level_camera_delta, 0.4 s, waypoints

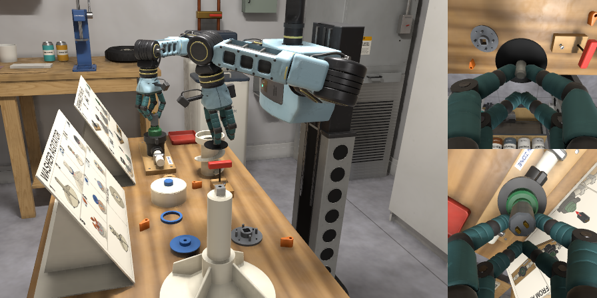R -246 408 1347, 0 100 0, -60 0 -80, 21, tips 18 -19 130, 19 18 130, -19 5 130, -19 -5 130. L 6 338 947, 20 98 6, -27 0 96, 6, tips 19 9 130, 19 -13 130, -19 -7 130, -19 4 130. Base. Camera 568, 1 37 93, 100 -2 0

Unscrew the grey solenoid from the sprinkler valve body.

R500500500500498500479t500505498i500491497m500492496r500509496 L500500500500500500494t500487494i500521489m500520489r500481488 B500500500
